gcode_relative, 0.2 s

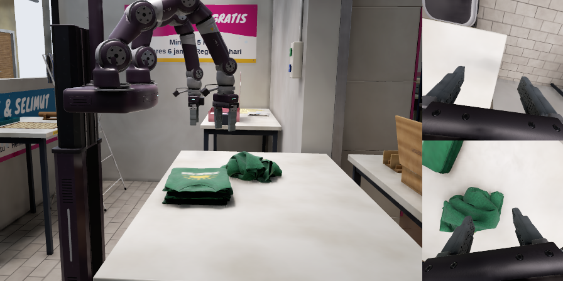R 422 0 182, -1 0 -100, -68 74 0, 67. L 264 377 148, 0 0 -100, 0 100 0, 94. Base. Camera 472 -1478 400, -7 98 -18, 100 7 1

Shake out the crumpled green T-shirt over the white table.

T1 G91 G1 X13.3 Y-2.3 Z-5.8 A-0.1 B0.4 C8.0 S63.0
